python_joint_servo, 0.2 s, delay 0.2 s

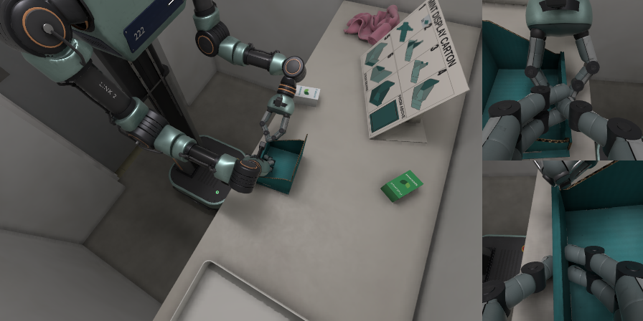R joints 10 -4 80 35 -95 -3, 444 -66 26, -11 62 -77, 99 11 -5, 5, tips 0 -12 144, 12 9 144, -12 11 145. L joints 4 -8 88 50 -89 2, 443 -10 88, 3 -85 -53, -100 -3 0, 0, tips 0 2 143, 12 -1 145, -12 -2 145. Torso joints 851. Base. Camera 633 -402 796, -29 35 -89, 87 48 -10
right.servo_j([0.168, -0.064, 1.396, 0.614, -1.666, -0.045])
right.gripper.move(0.005)
right.move_thumb(0.000, -0.012, 0.144)
right.move_index(0.012, 0.009, 0.144)
right.move_middle(-0.012, 0.011, 0.145)
left.servo_j([0.062, -0.137, 1.533, 0.877, -1.551, 0.038])
left.gripper.move(0.000)
left.move_thumb(0.000, 0.002, 0.143)
left.move_index(0.012, -0.001, 0.145)
left.move_middle(-0.012, -0.002, 0.145)
torso.move(0.851)
base.move(0.000, 0.000, 0.000)

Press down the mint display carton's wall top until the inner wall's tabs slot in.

right.servo_j([0.165, -0.066, 1.400, 0.609, -1.670, -0.041])
right.gripper.move(0.000)
right.move_thumb(0.000, 0.004, 0.136)
right.move_index(0.012, -0.002, 0.140)
right.move_middle(-0.012, -0.001, 0.140)
left.servo_j([0.055, -0.138, 1.517, 0.885, -1.560, 0.007])
left.move_thumb(0.000, -0.014, 0.134)
left.move_index(0.012, 0.013, 0.138)
left.move_middle(-0.012, 0.012, 0.138)
